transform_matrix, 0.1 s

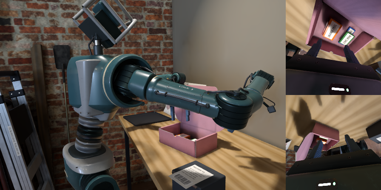R 441 -332 159, -20 46 -87, -75 -64 -17, 72. L 418 -70 134, -9 -15 -98, 33 -94 11, 72. Base. Camera -256 -778 404, 53 83 -14, 84 -54 -4
right matrix: 0.638 -0.745 -0.195 0.441 -0.613 -0.644 0.457 -0.332 -0.466 -0.171 -0.868 0.159; gripper: 0.072
left matrix: 0.938 0.334 -0.091 0.418 0.319 -0.936 -0.148 -0.070 -0.135 0.109 -0.985 0.134; gripper: 0.072
base: 0.000 0.000 0.000

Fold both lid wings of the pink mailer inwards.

right matrix: 0.426 -0.890 -0.165 0.476 -0.688 -0.437 0.580 -0.342 -0.588 -0.134 -0.798 0.166
left matrix: 0.840 0.525 -0.138 0.412 0.480 -0.838 -0.260 -0.007 -0.252 0.152 -0.956 0.143
